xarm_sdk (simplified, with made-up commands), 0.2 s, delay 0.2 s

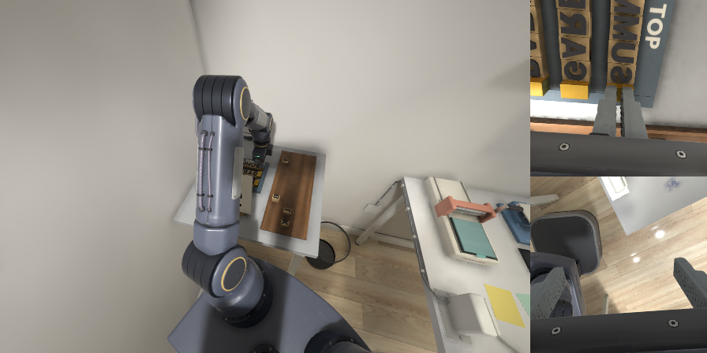R 295 -421 1234, 0 0 -100, 0 -100 0, 110. L 480 388 848, 0 0 -100, 93 37 0, 4. Base. Head 36 52. Camera 30 43 1484, 50 36 -79, 59 -81 0
right.set_servo_cartesian([294.5, -420.8, 1234.1, -179.9, 0.0, 0.0])
right.set_gripper_position(850)
left.set_servo_cartesian([480.1, 388.0, 848.1, 179.8, 0.0, 111.6])
left.set_gripper_position(33)
base.move(0.0, 0.0, 0.0)
head.move(36.1, 51.9)

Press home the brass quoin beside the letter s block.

right.set_servo_cartesian([296.9, -419.2, 1234.4, -179.9, 0.1, 0.0])
left.set_servo_cartesian([480.9, 386.8, 861.2, 180.1, -0.1, 112.1])
left.set_gripper_position(134)
base.move(0.1, 0.0, 0.0)
head.move(36.0, 51.9)
